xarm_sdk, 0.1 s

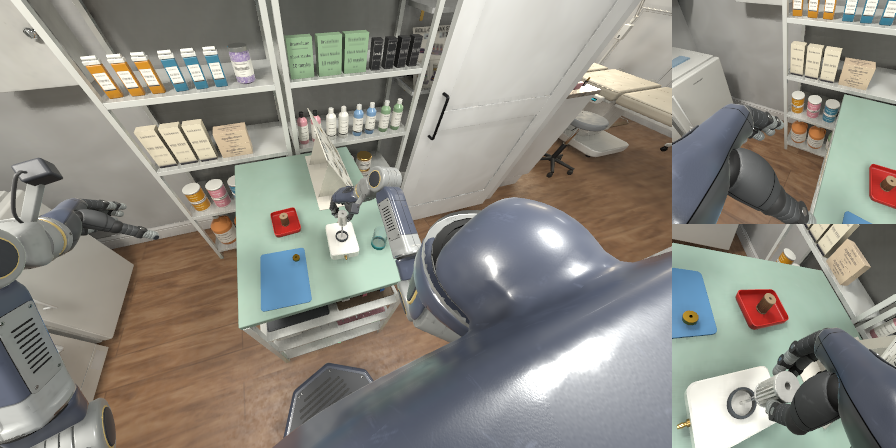R 485 -361 167, 0 0 -100, 94 33 0, 25, tips 15 25 124, 24 66 125, 6 66 125, -10 42 56, -22 42 51. L 560 113 411, 24 -54 -81, -93 -35 -4, 96, tips 15 12 123, 21 -106 124, 4 -106 125, -13 -107 122, -28 -104 102. Base. Head -36 52. Camera 95 -45 760, 50 -37 -79, -59 -81 0
right.set_servo_cartesian([485.5, -361.3, 167.2, 179.8, 0.0, 109.5])
right.set_gripper_position(224)
right.move_thumb(15.2, 25.4, 124.4)
right.move_index(24.1, 65.9, 125.3)
right.move_middle(5.5, 65.6, 125.3)
right.move_ring(-10.3, 42.2, 56.0)
right.move_little(-21.8, 41.8, 50.5)
left.set_servo_cartesian([559.7, 113.1, 411.0, -177.3, -35.7, -70.9])
left.set_gripper_position(850)
left.move_thumb(15.0, 12.0, 123.1)
left.move_index(21.1, -105.6, 124.2)
left.move_middle(4.0, -106.2, 125.3)
left.move_ring(-12.6, -106.9, 121.5)
left.move_little(-28.2, -104.4, 102.2)
base.move(0.0, 0.0, 0.0)
head.move(-36.3, 51.7)

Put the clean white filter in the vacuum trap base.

right.set_servo_cartesian([484.5, -360.9, 149.9, 179.9, 0.0, 109.4])
right.set_gripper_position(96)
right.move_thumb(15.2, 39.4, 120.4)
right.move_index(22.9, 58.1, 123.3)
right.move_middle(6.5, 58.6, 122.3)
right.move_ring(-10.5, 42.4, 55.8)
right.move_little(-21.1, 41.0, 50.9)
left.set_servo_cartesian([559.7, 112.8, 411.0, -177.3, -35.6, -70.9])
base.move(0.1, -0.1, 0.0)
head.move(-36.3, 51.6)
